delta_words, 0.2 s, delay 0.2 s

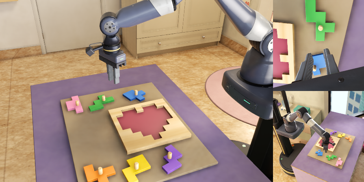R -91 509 888, 1 100 0, -68 1 73, 26. Base. Camera 621, 0 54 84, 100 0 0

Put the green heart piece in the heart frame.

R left 43 down 43 near 17 ccw 3 B500500500
